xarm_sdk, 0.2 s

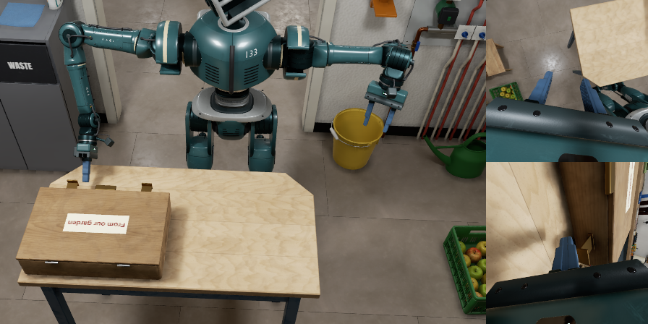R 319 -505 53, 79 -1 -62, 62 -1 79, 0. L 368 441 422, 34 -16 -93, -43 -90 0, 50. Base. Camera 1552 27 1586, -66 1 -75, -2 100 3
right.set_servo_cartesian([319.0, -505.3, 53.3, 128.2, -0.1, 89.6])
right.set_gripper_position(0)
left.set_servo_cartesian([368.5, 440.5, 421.6, -179.8, -22.3, -25.4])
left.set_gripper_position(385)
base.move(0.0, 0.0, 0.0)

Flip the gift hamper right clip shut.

right.set_servo_cartesian([317.5, -524.8, 43.6, 131.5, -0.1, 89.6])
right.set_gripper_position(1)
left.set_servo_cartesian([368.4, 440.8, 421.4, -179.9, -22.3, -25.4])
base.move(0.0, -0.2, 0.0)
